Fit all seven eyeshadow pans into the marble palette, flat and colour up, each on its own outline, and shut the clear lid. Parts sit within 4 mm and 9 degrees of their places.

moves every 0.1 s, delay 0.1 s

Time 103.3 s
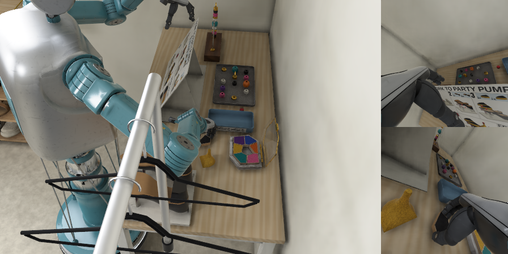C546 R518761484500600500565500576045t515517624i521578626m504577625e494682400 L494680568500600500417500444096t515512623i521394624m504394625e425677584

R501482500
R504473499500504500500
R507470498500510500500
R513476495500520500500e503492500
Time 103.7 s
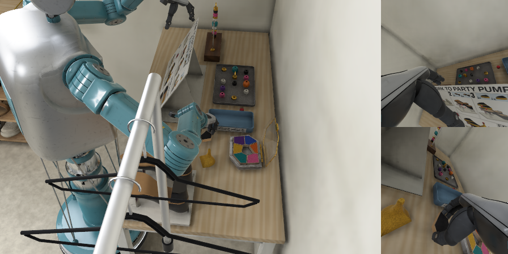C546 R519753484500600500568500573045t515517624i521577626m504577625e495679398 L494680568500600500417500444096t515512623i521394624m504394625e425677584

R519486493500528500500
R522494492500532500500
R523498492500533500500
R523499492500533500500
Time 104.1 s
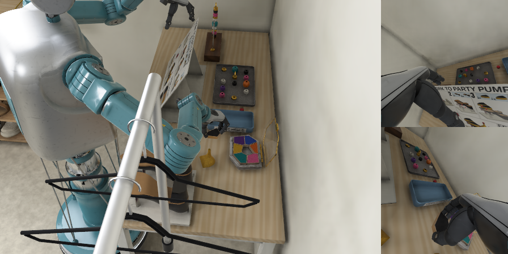C546 R528747481500600500594500534045t515517624i521577626m504577625e496680401 L494680568500600500417500444096t515512623i521394624m504394625e425677584

R523499492499533500500
R522499492499533500500
R522500492500533500500e507509523
R522500492500533500500e507508524
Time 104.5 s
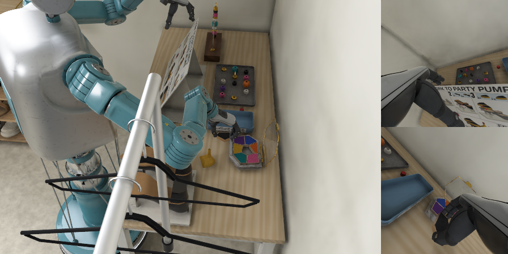C546 R538747477499600500599501486045t515517624i521577626m504577625e499685410 L494680568500600500417500444096t515512623i521394624m504394625e425677584

R523499492499533499500e507508526
R523500491499533500500
R523500491499533500500
R522500492500533500500
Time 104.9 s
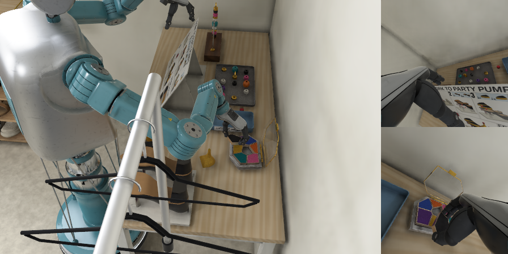C546 R547747474499600500584501445045t515517624i521577626m504577625e501687418 L494680568500600500417500444096t515512623i521394624m504394625e425677584

R522500493500533499500
R521502493499530499500
R518506493499526499500
R513511495500518499500
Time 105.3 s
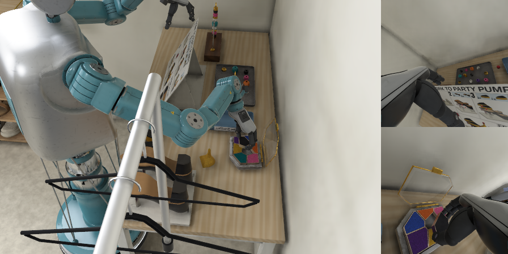C546 R557748470500600500546500411045t515517624i521577626m504577625e503690434 L494680568500600500417500444096t515512623i521394624m504394625e425677584

R507515497500510500500
R503512499
R501507500
R500503500500500499500
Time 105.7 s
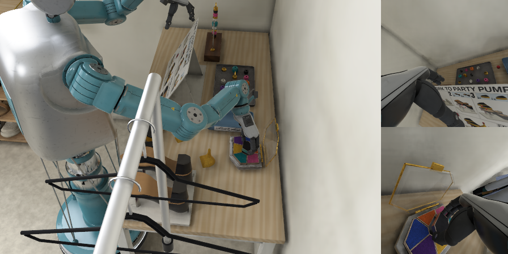C546 R558753470499600500538500408045t515517624i521577626m504577625e502691439 L494680568500600500417500444096t515512623i521394624m504394625e425677584

hold
hold
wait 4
R501501500499499500500
hold
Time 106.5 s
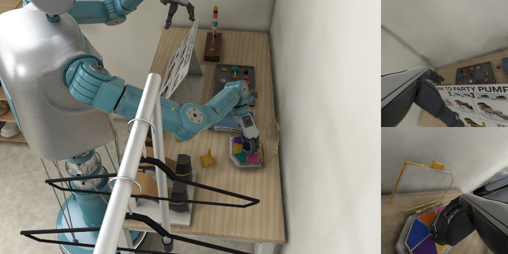C546 R558753470500600500538500407045t515517624i521577626m504577625e502691439 L494680568500600500417500444096t515512623i521394624m504394625e425677584

R501501501499500500500
R501501501499500500500
hold
hold
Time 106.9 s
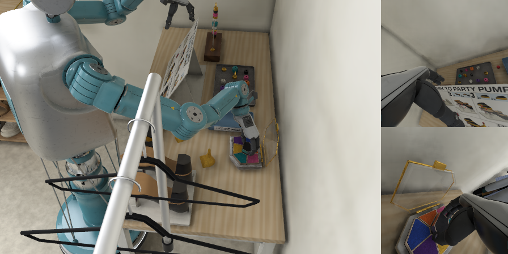C546 R559754470500600498539499408045t515517624i521577626m504577625e502691440 L494680568500600500417500444096t515512623i521394624m504394625e425677584

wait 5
R500501500
R500502500
R500503500t499512498i501492499
R500504500
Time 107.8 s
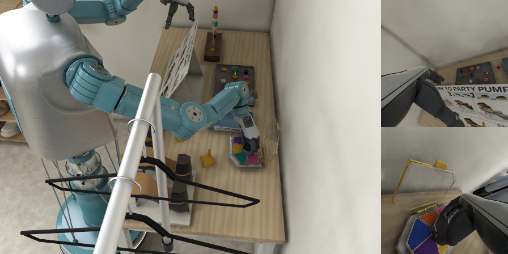C546 R559754470500600499539499408045t515517624i521577626m504577625e502691440 L494680568500600500417500444096t515512623i521394624m504394625e425677584

R500503500
hold
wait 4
R500501500t501506500i500496500m500497500
Rt499500500i500499500m500499500
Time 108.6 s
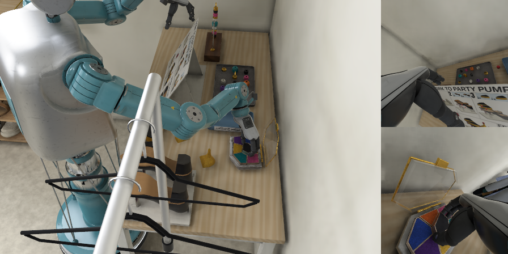C546 R559755470500600499539499408045t514517624i522577626m504577625e502692441 L494680568500600500417500444096t515512623i521394624m504394625e425677584

Rt500499500i500501500m500501500
Rt500498500i500502500m500502500
Rt500498500i500502500m500503500
Rt500497500i500503500m500503500
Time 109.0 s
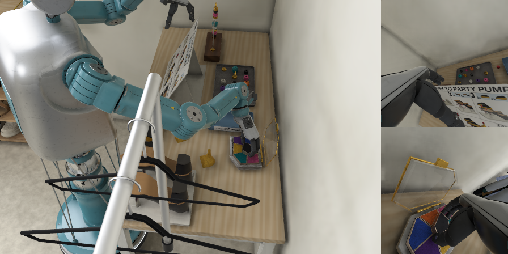C546 R559755470500600499539499408050t513515624i522580626m504580625e502692441 L494680568500600500417500444096t515512623i521394624m504394625e425677584

Rt500496500i500503500
Rt500495500
hold
Rt500496500
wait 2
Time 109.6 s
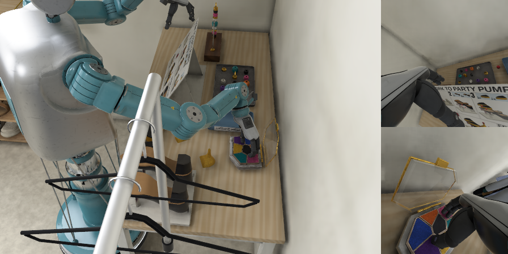C546 R559755470500600499539499408057t513510624i522582626m504582625e502692441 L494680568500600500417500444096t515512623i521394624m504394625e425677584

hold
R500492500t502505500i499495500m500495500
R500482500e505491493
R500470500t502506500i499495500m500495500
R500463500t501505500i500496500m500497500
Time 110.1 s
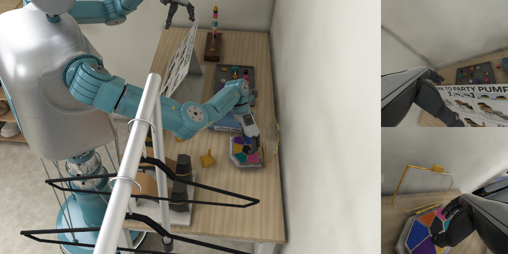C546 R559748470500600499539499408048t515514624i521578626m504577625e503689438 L494680568500600500417500444096t515512623i521394624m504394625e425677584

R501457502499498500500t500502500m500499500
R503454504497495499500t500506499i500495499m500497499
R509461511493486496500t500499500i500499500m500499500
R515472518489476494500t500501500i500501500
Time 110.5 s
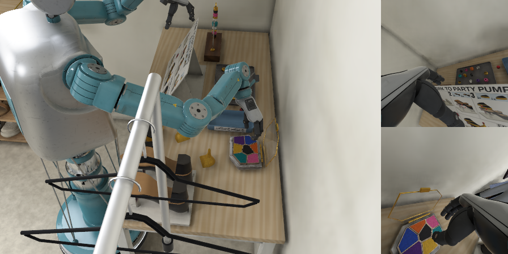C546 R560732471502600496544495410040t515519624i521573625m504575625e505684436 L494680568500600500417500444096t515512623i521394624m504394625e425677584

R518484523487471491500m500501500
R518492523488470489500m500501500e503492502
R518496522490470488500
R518496520491470487500
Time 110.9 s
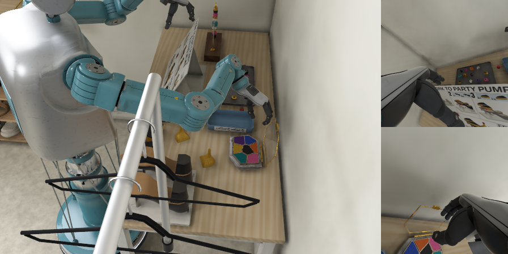C546 R568725480521596482574473439042t515518624i521575626m504575625e507680438 L494680568500600500417500444096t515512623i521394624m504394625e425677584

R518500517493472487500
R518503512495476488500
R517508501497484492500
R514512494499492496500
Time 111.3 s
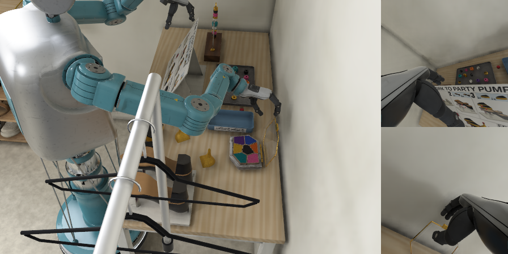C546 R578726486544588485585453475042t515518624i521575626m504575625e507680433 L494680568500600500417500444096t515512623i521394624m504394625e425677584

R509510493501497498500
R505506496
R502502498
hold
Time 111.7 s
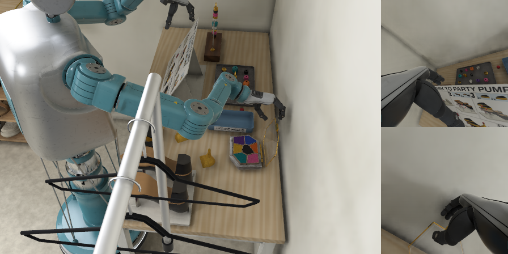C546 R580728484546588487585452477042t515518624i521575626m504575625e506681431 L494680568500600500417500444096t515512623i521394624m504394625e425677584

hold
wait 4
R500506500
R500512500
R500518500
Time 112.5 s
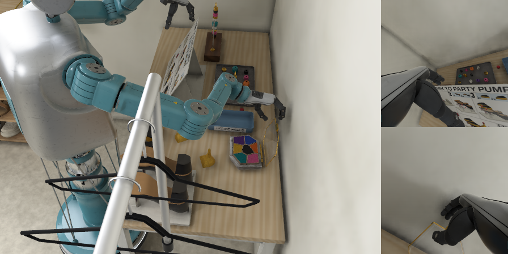C546 R580729484546588487585452476042t515518624i521575626m504575625e506681431 L494680568500600500417500444096t515512623i521394624m504394625e425677584

R499519500e499505506
R496516500
R494508501500500501500
R492501500501500506500
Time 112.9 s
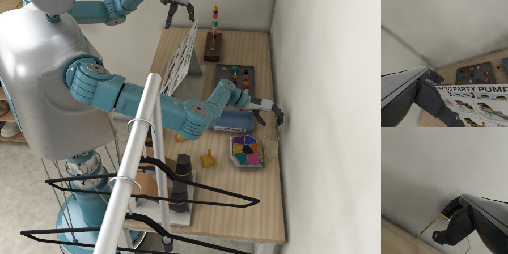C546 R579737484546588487585452476042t515518624i521575626m504575625e505684433 L494680568500600500417500444096t515512623i521394624m504394625e425677584

R493495499503500511500
R493492496504500514500
R493491495505500516500
R494491493505500517500
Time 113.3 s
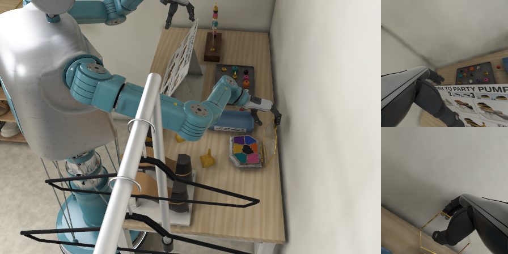C546 R576736484534594490590465475042t515518624i521575626m504576625e506681430 L494680568500600500417500444096t515512623i521394624m504394625e425677584

R494491493505500518500
R494491491505500518500
R492491488504500516500
R488492485503500510500
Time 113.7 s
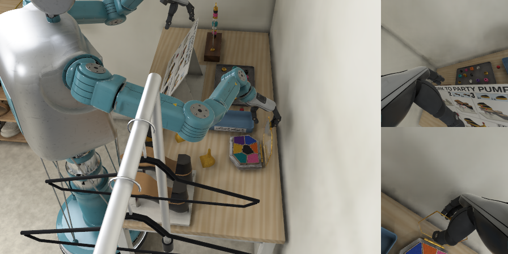C546 R572732480506600498596494473042t515518624i521575626m504576625e507676424 L494680568500600500417500444096t515512623i521394624m504394625e425677584

R483494484
R479499487
R477504493
R475512497499500498500e496501488
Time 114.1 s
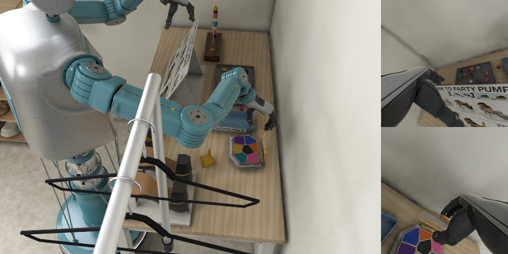C546 R564730474500600500596500473042t515518624i521575626m504576625e505675415 L494680567500600500417500444096t515512623i521394624m504394625e425677584

R475517499498500495500
R474522500497500492500
R474526501497500491500
R477527503496500487500
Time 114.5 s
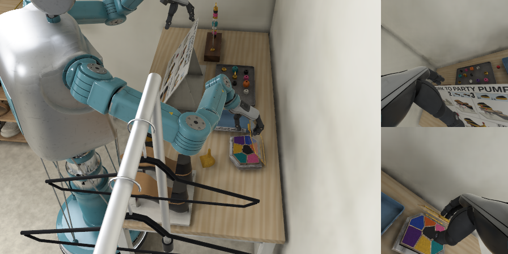C546 R554738474509600497596490474042t515518624i521575626m504576625e503679413 L494680568500600500417500444096t515512623i521394624m504394625e425677584

R481526503495500484500
R484524503496500484500
R488522502496500486500
R492518501497500488500
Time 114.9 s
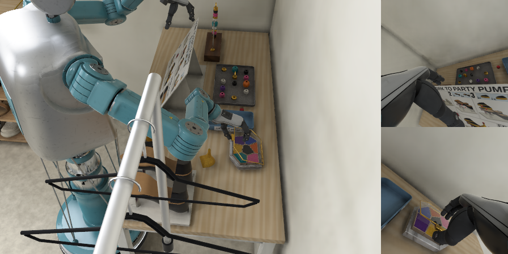C546 R547747475528596492592471475042t515518624i521575626m504576625e501686416 L494680568500600500417500444096t515512623i521394624m504394625e425677584

R495515501497500491500
R496511501498500493500
R498508501499500495500
R498506500499500497500
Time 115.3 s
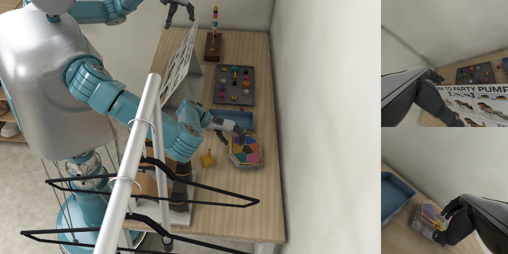C546 R545754475543590488586455476042t515518624i521575626m504576625e498693420 L494680568500600500417500444096t515512623i521394624m504394625e425677584

R499505500499500498500
R500503500499500498500
R500502500
R500502500500500499500
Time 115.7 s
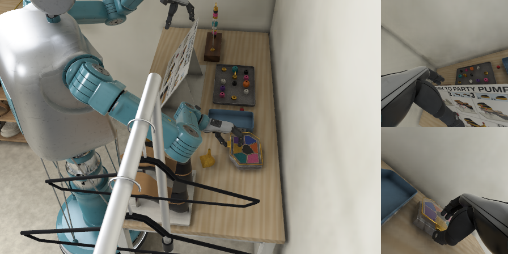C546 R545756475546588487585452477042t515518624i521575626m504576625e498694421 L494680568500600500417500444096t515512623i521394624m504394625e425677584

R500502500500500499500
hold
R499501499500500499500
Re501498503
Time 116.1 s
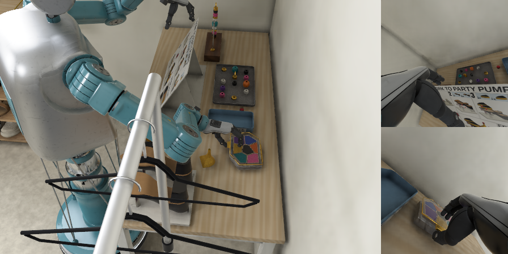C546 R545756475547587487584452477042t515518624i521575626m504576625e498695421 L494680568500600500417500444096t515512623i521394624m504394625e425677584

R500502500
hold
hold
R500501500
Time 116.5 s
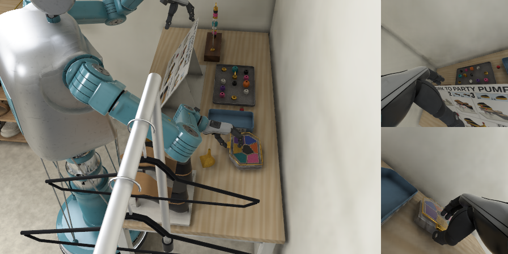C546 R545757475547587487584451477042t515518624i521575626m504576625e498695422 L494680568500600500417500444096t515512623i521394624m504394625e425677584

R499502500
R497501500
R495499501
R492496501
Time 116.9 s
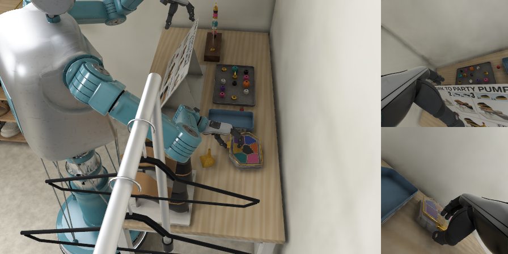C546 R544757475547587487584451477042t515518624i521575626m504576625e497695422 L494680568500600500417500444096t515512623i521394624m504394625e425677584

R490492501
R491484500501500504500
R494478500502500508500e506485490
R497475499503501512500e508480488
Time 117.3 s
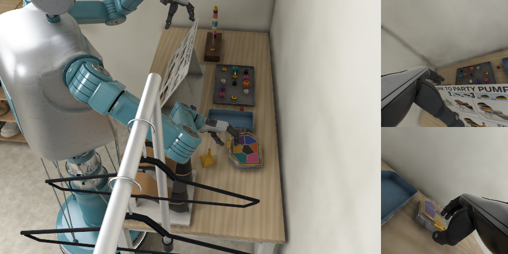C546 R540753475546588488585453477042t515518624i521575626m504576625e498694420 L494680568500600500417500444096t515512623i521394624m504394625e425677584

R500474499504501514500e507479487
R501473500504500515500
R501474500504500515500
R500477500503500513500
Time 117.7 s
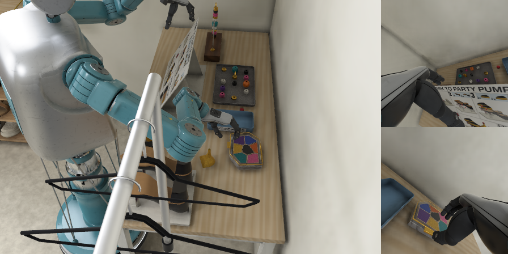C546 R539743475528596492592471474042t515518624i521575626m504576625e501685415 L494680568500600500417500444096t515512623i521394624m504394625e425677584

R501481500503500510500
R501486500502500507500
R501490500502500505500
R500495500501500503500
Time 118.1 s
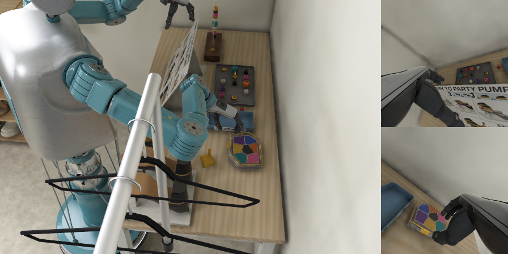C546 R539735475513599497595487473042t515518624i521575626m504576625e502680411 L494680568500600500417500444096t515512623i521394624m504394625e425677584

hold
hold
hold
hold
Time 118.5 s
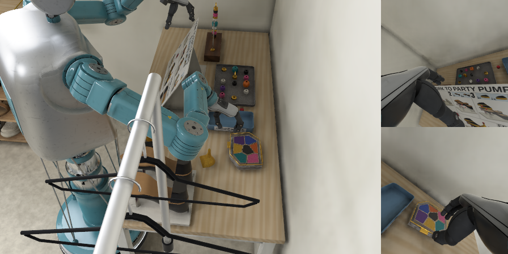C546 R538733475510599497596490473042t515518624i521575626m504576625e502679411 L494680568500600500417500444096t515512623i521394624m504394625e425677584

hold
hold
hold
hold
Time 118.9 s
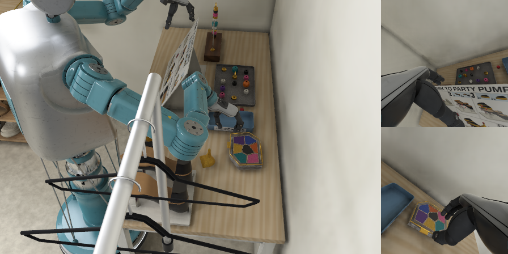C546 R538733475510599497596490473042t515518624i521575626m504576625e502679411 L494680568500600500417500444096t515512623i521394624m504394625e425677584

hold
hold
hold
hold
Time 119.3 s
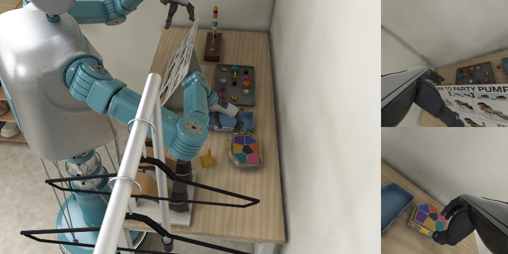C546 R538733475510599497596490473042t515518624i521575626m504576625e502679411 L494680568500600500417500444096t515512623i521394624m504394625e425677584

done
